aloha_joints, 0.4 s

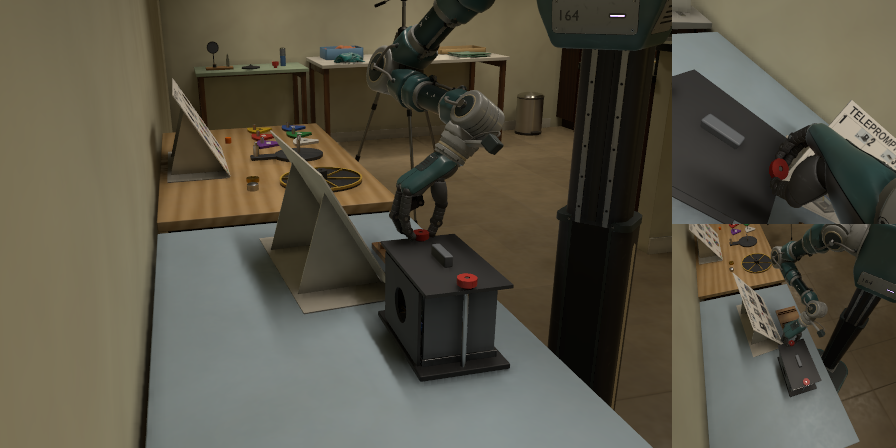R joints -15 51 -49 136 -19 -92 100, 261 -194 165, 1 0 -100, 80 -60 1, 23, tips 15 27 124, 24 65 125, 7 65 125, -10 43 56, -22 41 51. Torso joints 902. Base. Camera 1208 411 575, -72 -61 -33, -64 77 -2
[-0.258, 0.896, -0.848, 2.375, -0.333, -1.610, 1.750, 0.24, 0.015, 0.027, 0.124, 0.024, 0.065, 0.125, 0.007, 0.065, 0.125, -0.010, 0.043, 0.056, -0.022, 0.041, 0.051, 0.902, 0.000, 0.000, 0.000]

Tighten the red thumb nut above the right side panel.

[-0.257, 0.897, -0.851, 2.373, -0.332, -1.608, 1.744, 0.32, 0.015, 0.022, 0.124, 0.024, 0.070, 0.125, 0.007, 0.070, 0.125, -0.011, 0.042, 0.056, -0.021, 0.041, 0.051, 0.902, 0.000, 0.000, 0.000]
